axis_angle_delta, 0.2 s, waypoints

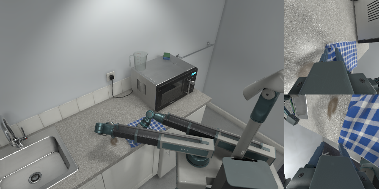R 159 616 972, -55 50 -67, 46 -48 -74, 49. L 283 752 970, 67 -31 -67, 45 -56 70, 23. Camera -704 448 2107, 78 9 -62, 12 -99 0

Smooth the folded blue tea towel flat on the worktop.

right position: -0.3 1.0 1.2; rotation: 0.74 0.67 0.00 3.7
left position: 0.2 0.4 1.4; rotation: 0.14 -0.95 0.28 5.4
